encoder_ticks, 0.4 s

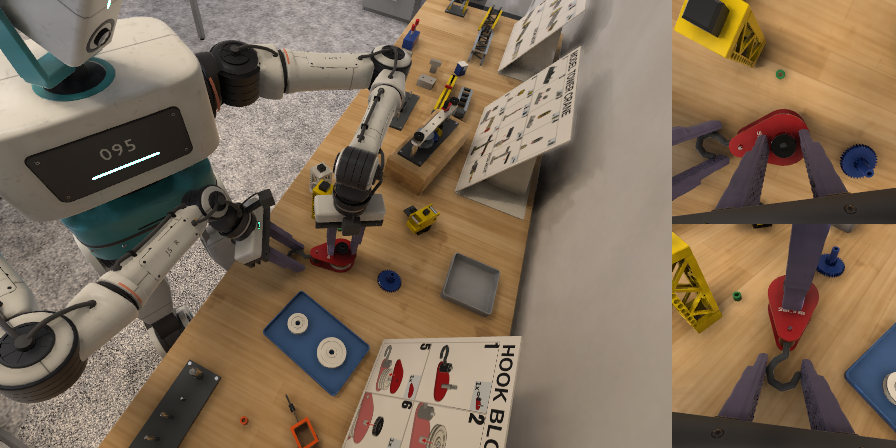R joints 82 -7 -105 113 41 -67 76, 297 207 19, 33 51 -79, 84 -54 0, 42. L joints 76 71 -78 128 86 -92 -156, 350 292 53, 0 0 -100, 53 85 0, 40. Torso joints 262. Base. Camera 617 3 725, -40 39 -83, 61 79 8
2985,1970,852,3334,2511,1288,2909,42,2915,2858,1163,3501,3025,999,274,40,262,0,0,2048

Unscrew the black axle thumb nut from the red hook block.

2985,1970,852,3334,2512,1288,2909,34,2915,2858,1164,3501,3025,999,280,30,262,0,0,2048
